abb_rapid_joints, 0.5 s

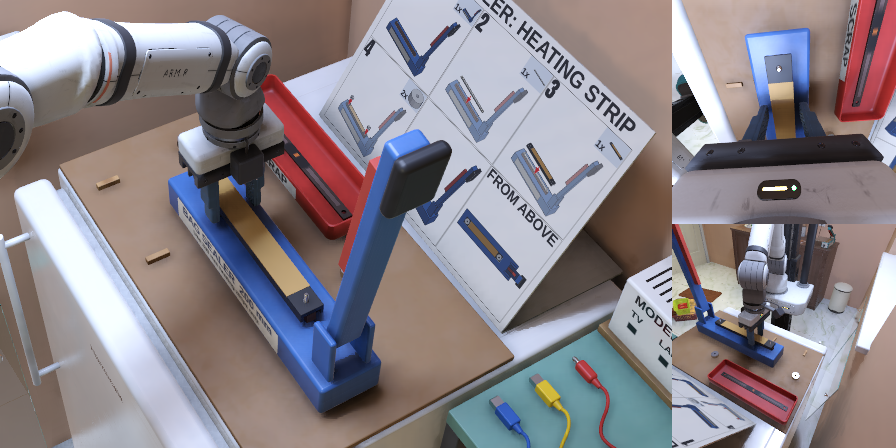R joints -14 30 93 0 57 113, 606 135 88, 0 0 -100, 99 -15 0, 44. Torso joints 430. Base. Camera 73 -575 1077, 46 46 -76, 75 -66 6
MoveAbsJ [-13.9,29.6,93.1,0.0,57.3,112.5], vmax, fine, tool0;
g_MoveTo 44.3;
Set_torso [430.1];
Set_base [0.0,0.0,0.0];

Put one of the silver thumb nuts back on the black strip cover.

MoveAbsJ [-15.7,29.3,88.1,-0.1,62.7,95.6], vmax, fine, tool0;
g_MoveTo 42.4;
Set_base [0.1,0.0,0.0];
